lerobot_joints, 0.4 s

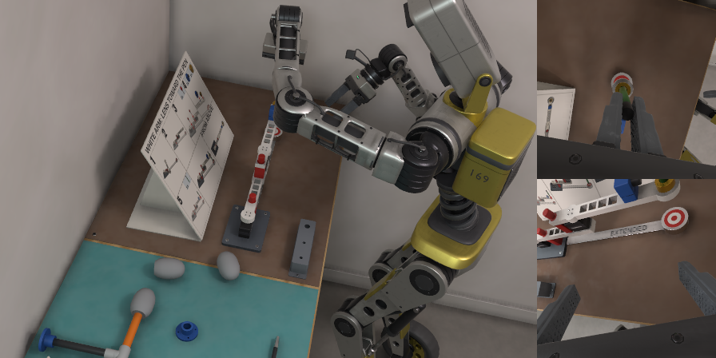R joints 25 21 -24 136 -132 96 -155, 383 -46 1009, 40 60 -69, 60 -74 -29, 108. L joints 95 12 -78 69 92 -88 -9, 537 -7 1077, 11 -24 -96, -91 -41 -1, 11. Torso joints 427. Base. Camera -270 1448 2219, 35 -64 -68, -82 -56 10
{"right_j1.pos": 25.2, "right_j2.pos": 20.8, "right_j3.pos": -23.9, "right_j4.pos": 136.2, "right_j5.pos": -132.0, "right_j6.pos": 96.1, "right_j7.pos": -155.4, "right_grip.pos": 98, "left_j1.pos": 94.9, "left_j2.pos": 12.2, "left_j3.pos": -78.3, "left_j4.pos": 68.6, "left_j5.pos": 91.8, "left_j6.pos": -88.4, "left_j7.pos": -9.1, "left_grip.pos": 10, "t1.pos": 427.3, "forward.pos": 0.0, "left.pos": 0.0, "turn_left.pos": 0.0}

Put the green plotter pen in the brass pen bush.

{"right_j1.pos": 25.2, "right_j2.pos": 20.8, "right_j3.pos": -23.9, "right_j4.pos": 136.2, "right_j5.pos": -132.0, "right_j6.pos": 96.1, "right_j7.pos": -155.4, "right_grip.pos": 98, "left_j1.pos": 94.0, "left_j2.pos": 12.5, "left_j3.pos": -78.7, "left_j4.pos": 69.3, "left_j5.pos": 91.2, "left_j6.pos": -87.5, "left_j7.pos": -8.9, "left_grip.pos": 0, "t1.pos": 427.3, "forward.pos": 0.0, "left.pos": 0.1, "turn_left.pos": 0.0}
